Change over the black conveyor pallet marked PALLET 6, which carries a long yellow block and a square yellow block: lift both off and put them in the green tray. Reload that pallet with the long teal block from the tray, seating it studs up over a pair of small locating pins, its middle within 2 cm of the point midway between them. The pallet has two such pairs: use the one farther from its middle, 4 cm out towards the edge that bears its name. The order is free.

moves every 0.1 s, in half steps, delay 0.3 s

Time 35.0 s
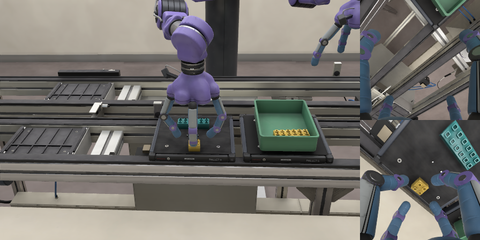C529 R507644497500600500600500494069t500456678i544500678m500544679r455500679 L628612543500600500400500504196t500610679i610500679m500390679r390500679

hold
R500502500t500504500i496500500m500496500r505500500
R500506500
R500510500t500504500m500496500r505500500
R500510500t500504500i496500500m500496500r505500500
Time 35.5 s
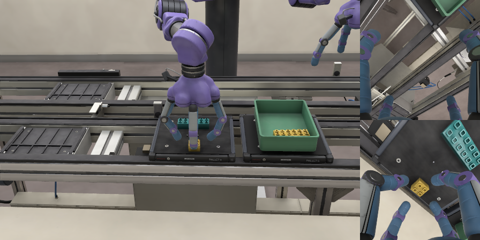C529 R507646497500600500600500494069t500456678i544500678m500544679r455500679 L628612543500600500400500504196t500610679i610500679m500390679r390500679

R500510498t500504500i496500500m500496500
R500512498t500501499i498500499m500498499r503500499
R500512500t500500501i500500501m500499500r501500500
R500510500t500502500i497500499m500496499r504500499
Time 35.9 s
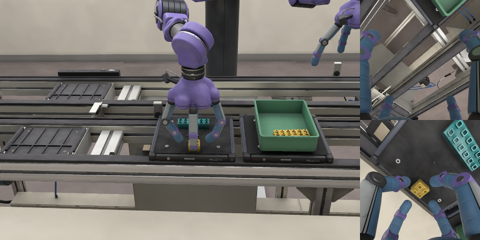C529 R507647497500600500600500494061t500460678i541500678m500540679r460500679 L628612543500600500400500504196t500610679i610500679m500390679r390500679

R500510500t500507498i490500497m500490497r511500496
R502510498t500501500i499500500m500500501r500500501
R502508500500500498500r497500501
Ri504500502m500505502
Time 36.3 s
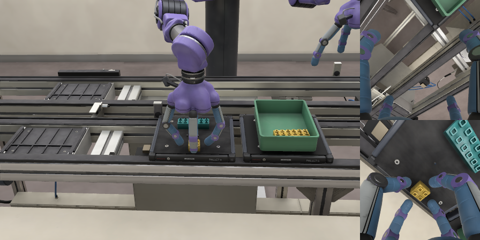C529 R507650497500600500600500494055t500462679i538500679m500537678r464500678 L628612543500600500400500504196t500610679i610500679m500390679r390500679

hold
hold
Rt500502500i498500500m500498500r502500500
Rt500512500i489500500m500488500r511500500
